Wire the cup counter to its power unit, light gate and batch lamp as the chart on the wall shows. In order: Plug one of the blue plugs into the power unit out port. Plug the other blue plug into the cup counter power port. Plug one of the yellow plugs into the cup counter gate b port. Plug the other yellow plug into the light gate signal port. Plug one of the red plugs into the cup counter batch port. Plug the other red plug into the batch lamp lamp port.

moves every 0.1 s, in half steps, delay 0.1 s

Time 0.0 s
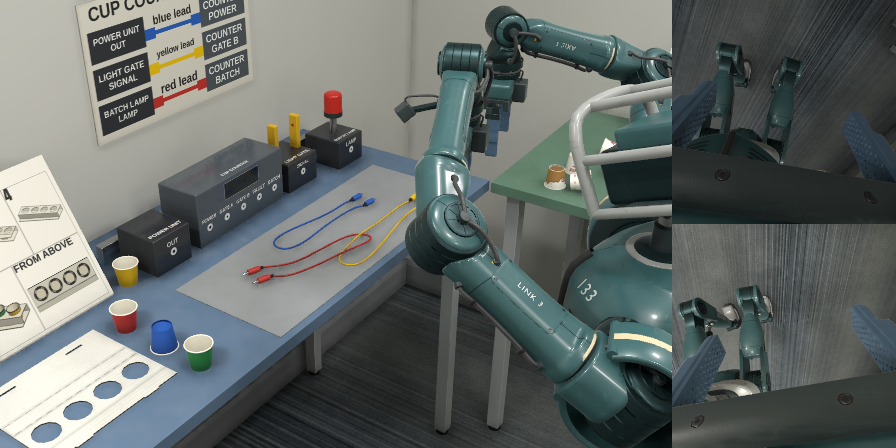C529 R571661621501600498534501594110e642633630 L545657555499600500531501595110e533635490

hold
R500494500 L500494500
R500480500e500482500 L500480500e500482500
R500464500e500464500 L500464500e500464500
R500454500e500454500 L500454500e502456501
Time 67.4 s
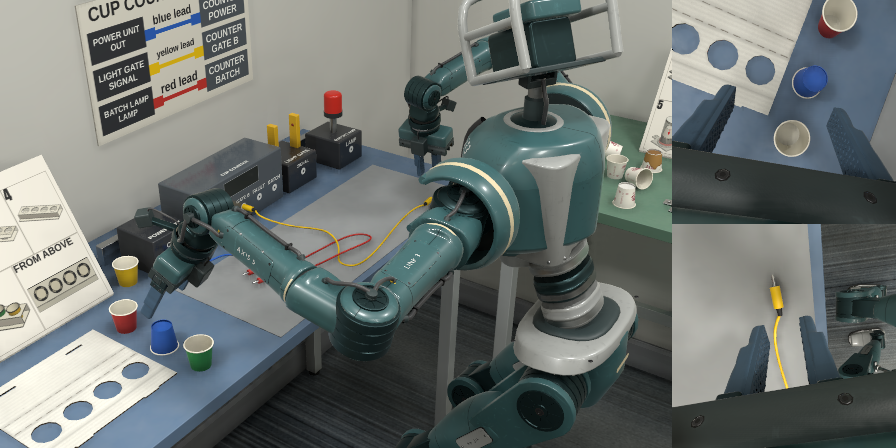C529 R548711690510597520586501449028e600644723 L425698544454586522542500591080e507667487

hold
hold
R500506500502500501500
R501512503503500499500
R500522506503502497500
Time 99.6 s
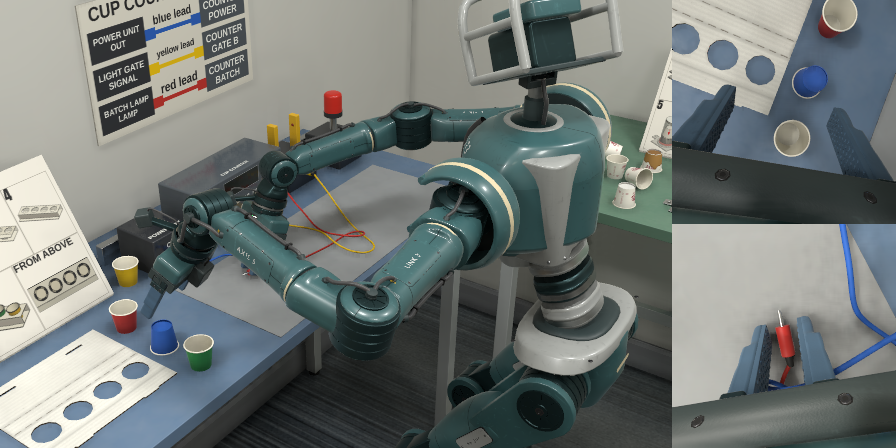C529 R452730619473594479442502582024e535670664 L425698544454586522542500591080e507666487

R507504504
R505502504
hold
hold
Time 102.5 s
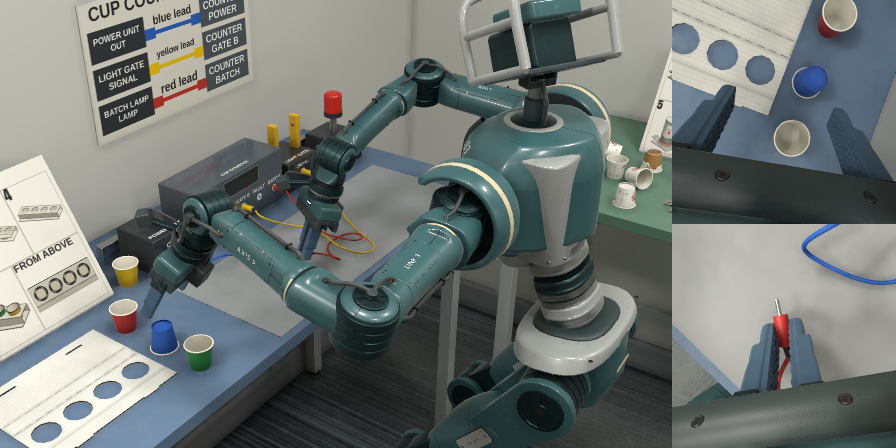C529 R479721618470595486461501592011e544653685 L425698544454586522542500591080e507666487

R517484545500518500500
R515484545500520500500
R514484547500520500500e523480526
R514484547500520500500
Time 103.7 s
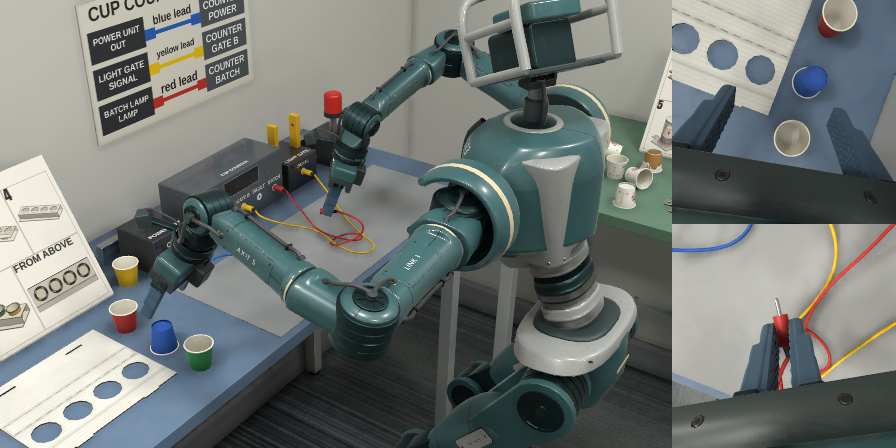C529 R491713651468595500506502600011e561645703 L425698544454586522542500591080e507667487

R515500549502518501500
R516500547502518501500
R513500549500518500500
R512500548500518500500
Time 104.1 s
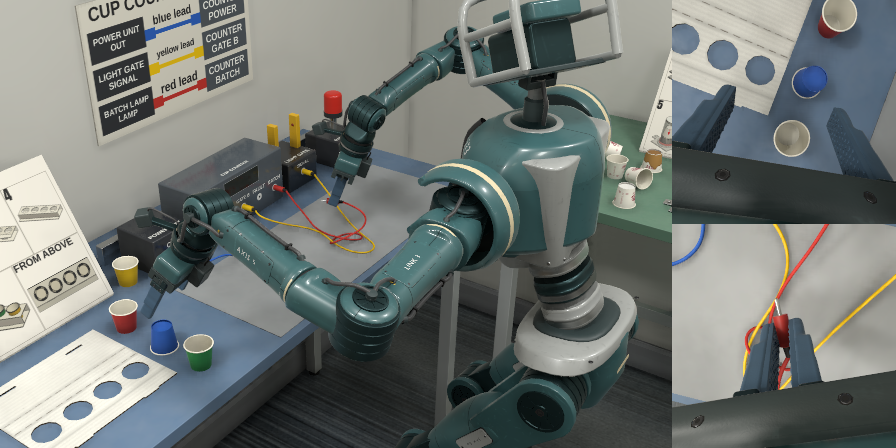C529 R494712661468595505520501598011e566644708 L425698544454586522542500591080e507667487

R510500541500514500500
R508500532500510500500e518494510
R507500523501508498500
R504500514500506500500
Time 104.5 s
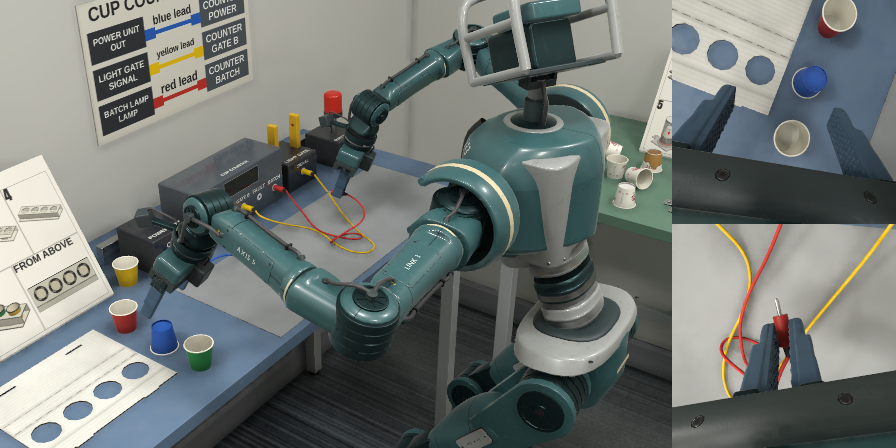C529 R496712670469595508530502595011e571644712 L425698544454586522542500591080e507667487

hold
hold
hold
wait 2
R502500507
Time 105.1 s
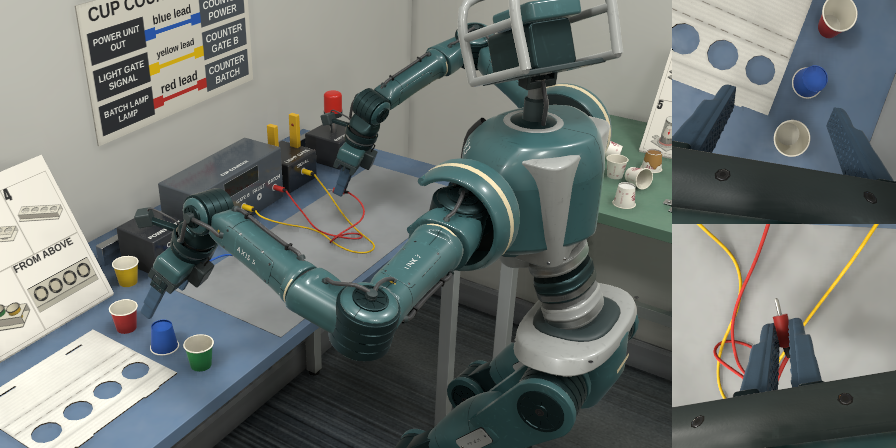C529 R497712672469595509533502595011e572644712 L425698544454586522542500591080e507667487

R504500514500502500500
R507500523500504500500
R511500531500506500500
R514502540500508500500
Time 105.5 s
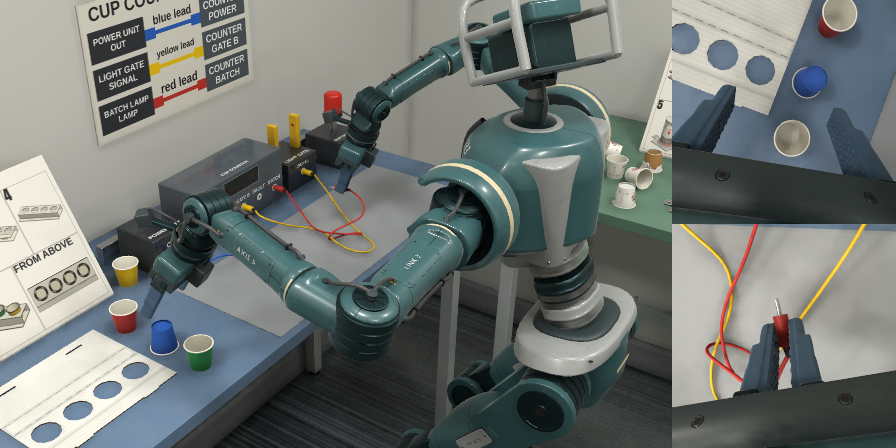C529 R498712676469595510534502594011e574644713 L425698544454586522542500591080e507667487

R514502547501510498500
R515504549501510498500
R513504549500510500500
R513502549500510500500e528500511
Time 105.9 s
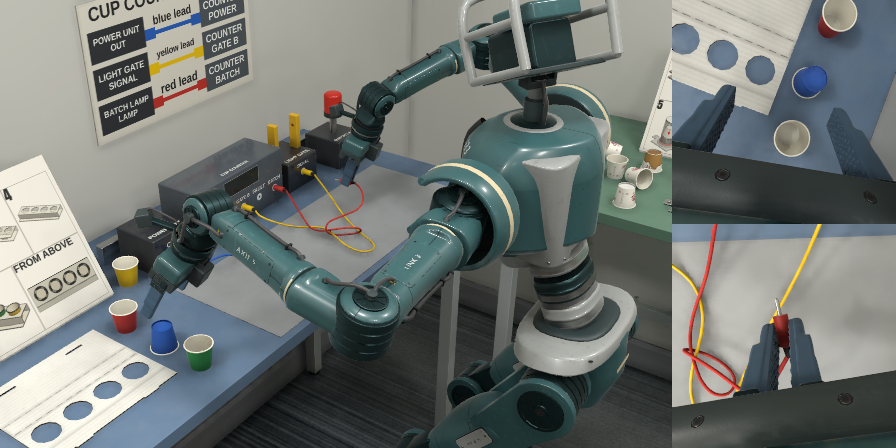C529 R501713686471595512541501591011e580646717 L425698544454586522542500591080e507667487

R512502548500510500500
R513502551502510501500
R513504551502510501500
R513504549500508500500
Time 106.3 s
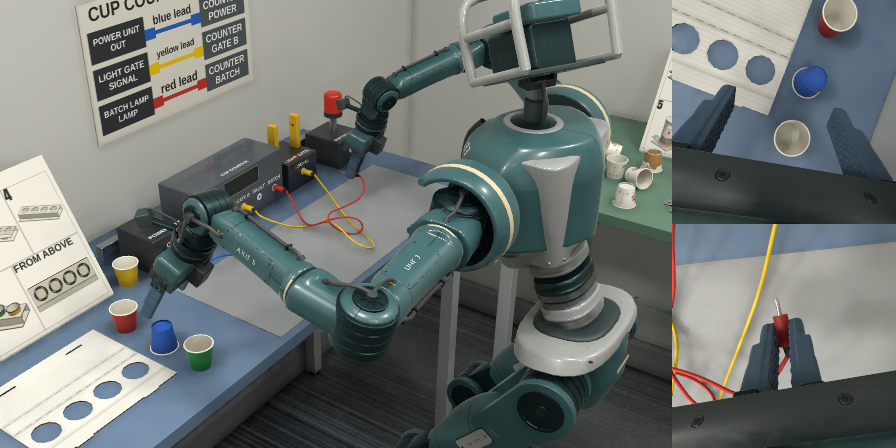C529 R503714696471595514547501588011e587647720 L425698544454586522542500591080e507667487

R513504549500506500500
R511506550500506500500
R507508549500506500500e517502506
R505508548500506500500
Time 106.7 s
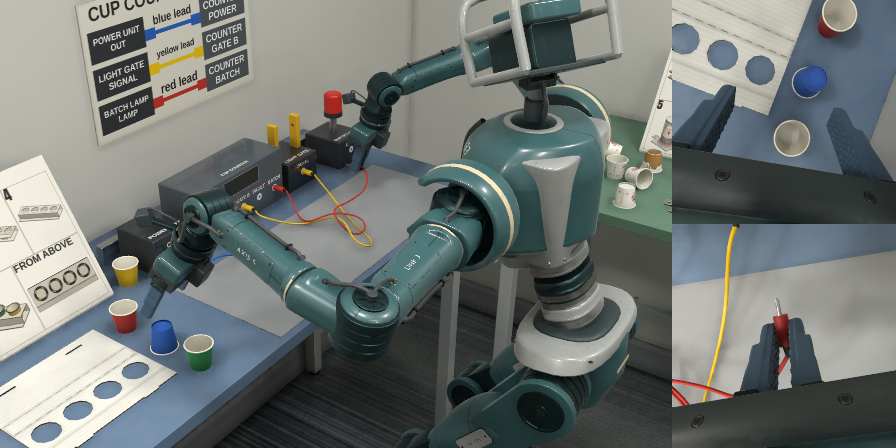C529 R506715708472595516552501585011e592649722 L425698544454586522542500591080e507667487

R505508548500506500500
R505510548500506500500
R503510547500506500500
R503508541
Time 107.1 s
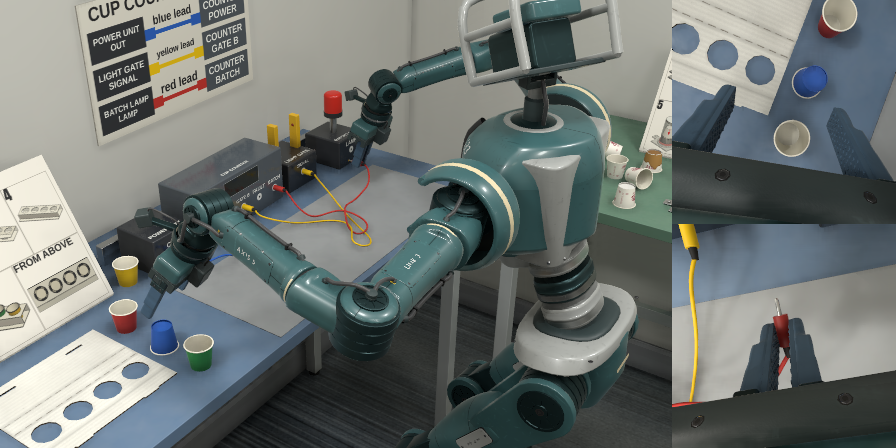C529 R508717719473595517556502583011e596650723 L425698544454586522542500591080e507667487

R502506532502504501500
R501504523
R501502515500502500500
hold
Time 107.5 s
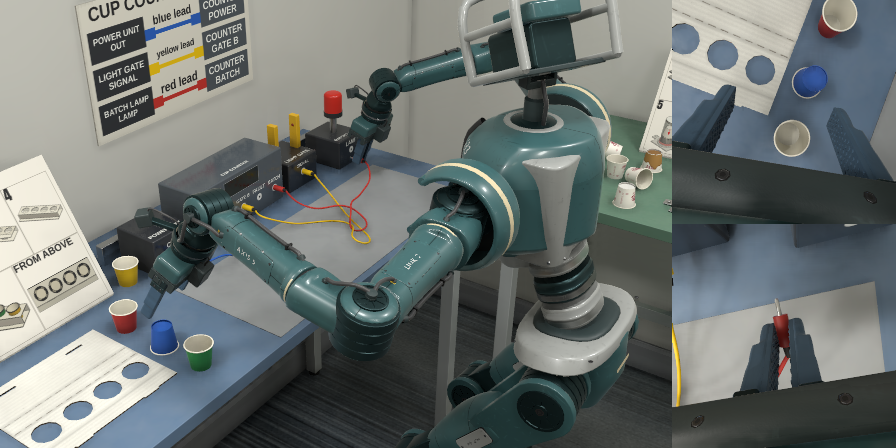C529 R508718725473595518558501581011e597652724 L425698544454586522542500591080e507667487

R499500502
hold
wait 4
R503500503
R504502508
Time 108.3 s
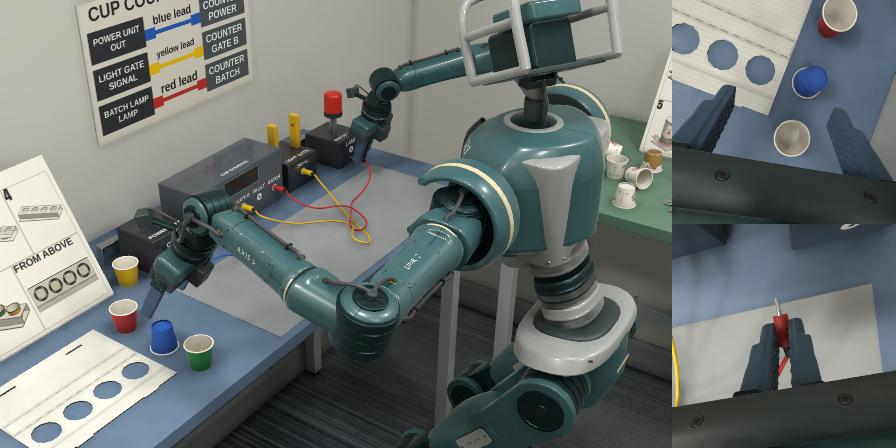C529 R508718726473595518558501581011e597652724 L425698544454586522542500591080e507667487

R506504515
R508506521
R508506528
R508506532
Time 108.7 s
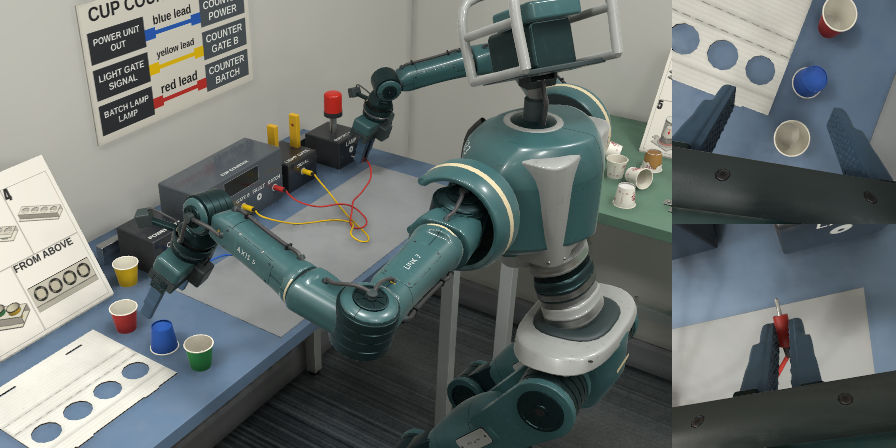C529 R509719729473595518558501581011e599653724 L425698544454586522542500591080e507667487

R506508532e504500501
R506508533
R505508531
R507508530
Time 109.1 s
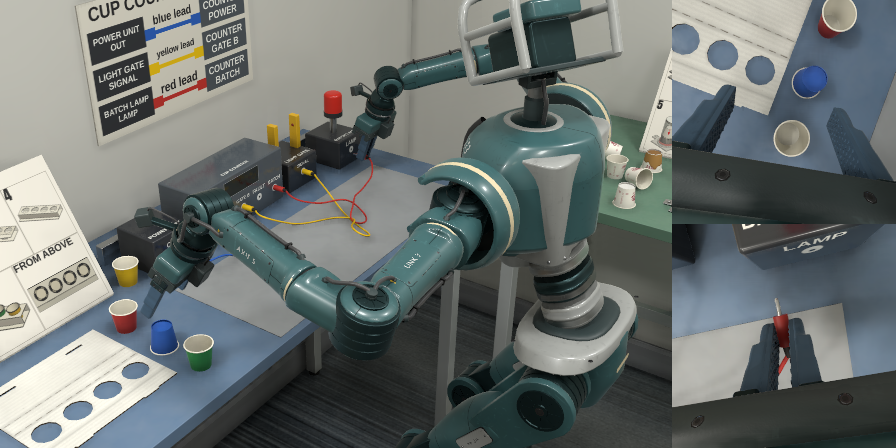C529 R511720736473595518558501581011e600653725 L425698544454586522542500591080e507666487

R505506531
R502506532
R498506527
R496504520
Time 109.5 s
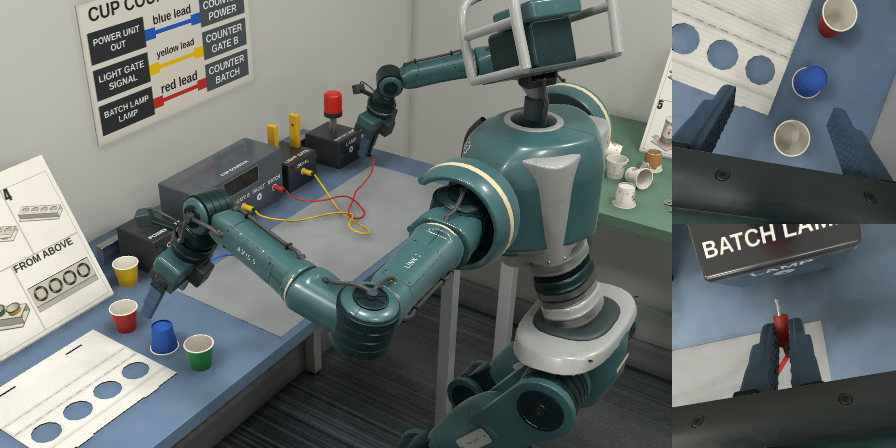C529 R512722742473595517558502581011e601655725 L425698544454586522542500591080e507666487

R496500513
R498500508
hold
R499500502
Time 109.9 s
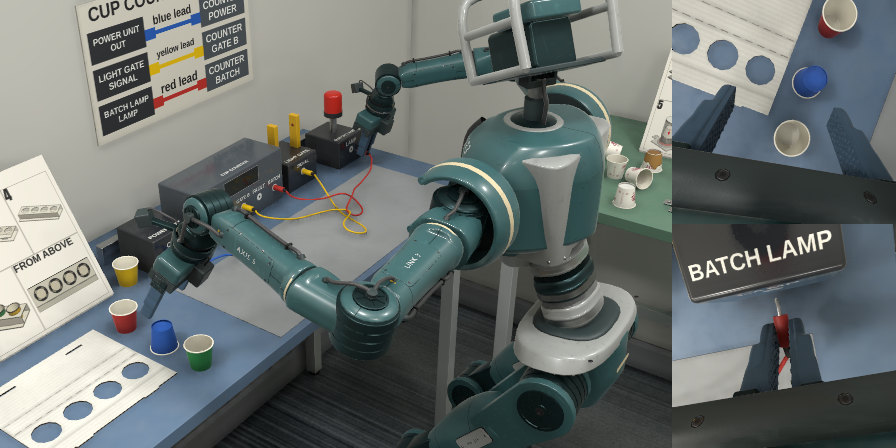C529 R511723746473595517558501581011e600656725 L425698544454586522542500591080e507666487

hold
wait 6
R498500499
R496500499
R496498501
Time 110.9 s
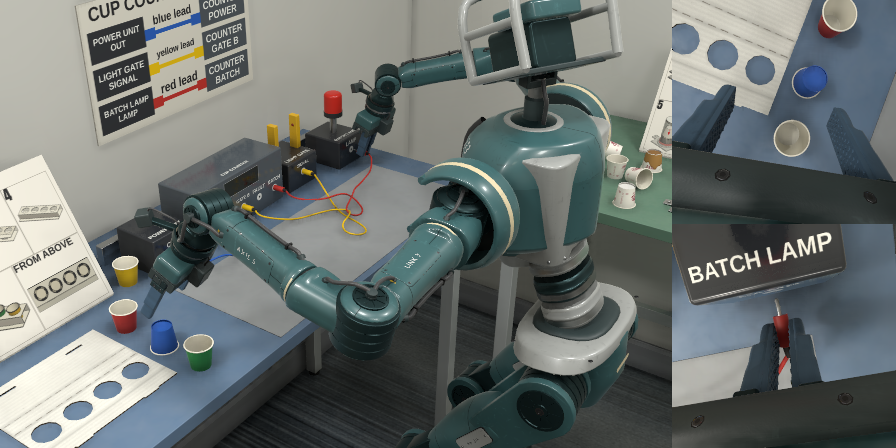C529 R511723746473595518558501581011e599656725 L425698544454586522542500591080e507666487

R496498501
R496500501
R496500501
R495500503
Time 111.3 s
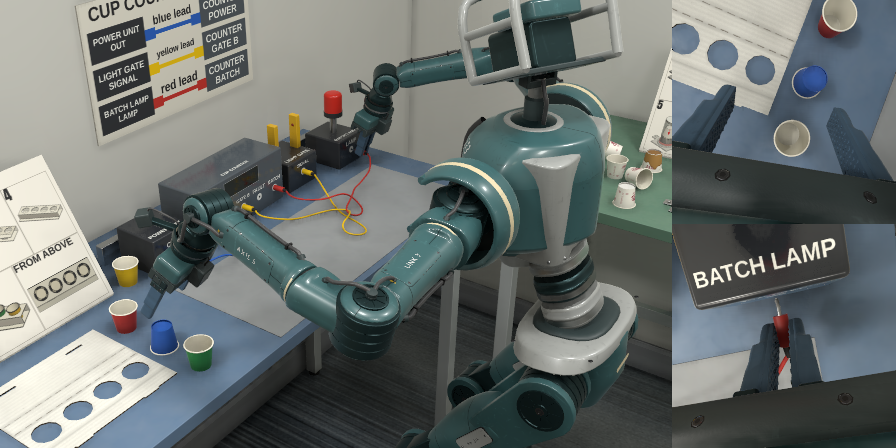C529 R510723746473595518558501581011e598656725 L425698544454586522542500591080e507666487

R494500504
R496502505
R496500505
R495500503
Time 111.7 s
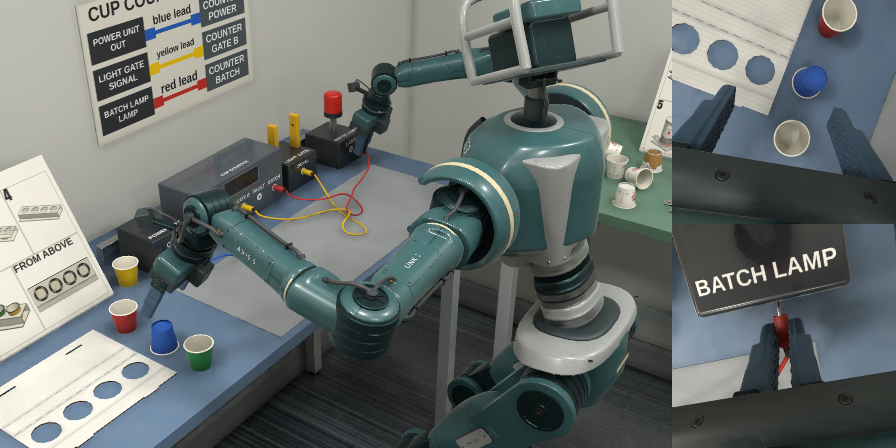C529 R509723747473595518558501581011e597656724 L425698544454586522542500591080e507666487

R497500503
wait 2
R497500503
hold
R494500504
R492500504
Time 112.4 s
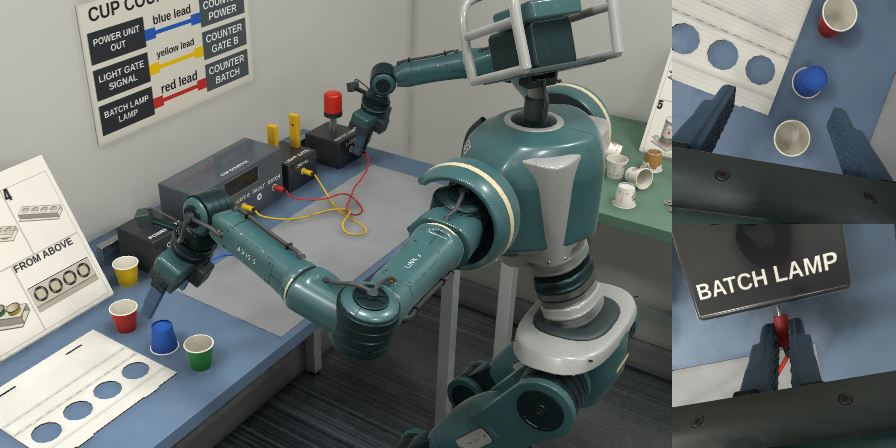C529 R508723747474595517558501581011e597656724 L425698544454586522542500591080e507666487

R492500504
R492500504
R492502506
R489502507
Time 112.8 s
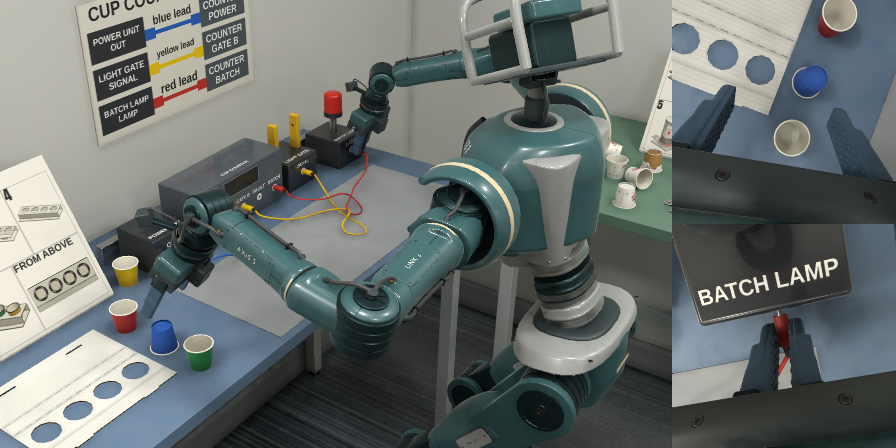C529 R508722748474595517558501581011e596657724 L425698544454586522542500591080e507666487

R489502507
R489502507
R489502507
R489502507
